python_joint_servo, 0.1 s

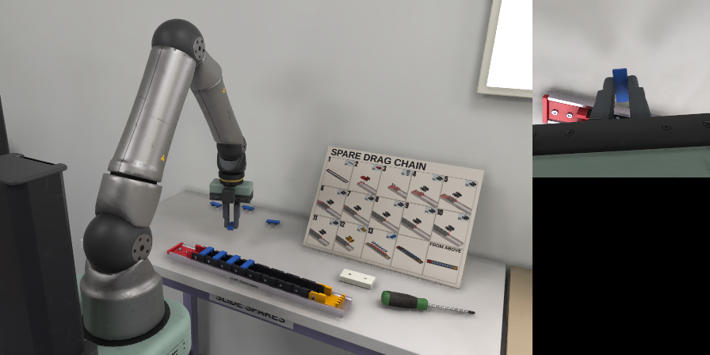R joints -2 26 6 116 -4 39 -9, 489 51 76, 0 0 -100, 33 -94 0, 15. Torso joints 531. Base. Camera -469 -567 603, 83 45 -32, 48 -88 2
arm.servo_j([-0.028, 0.449, 0.100, 2.022, -0.068, 0.674, -0.164])
arm.gripper.move(0.015)
torso.move(0.531)
base.move(0.000, 0.000, 0.000)

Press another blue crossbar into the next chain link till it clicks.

arm.servo_j([0.024, 0.387, 0.060, 2.125, -0.036, 0.631, -0.127])
arm.gripper.move(0.000)
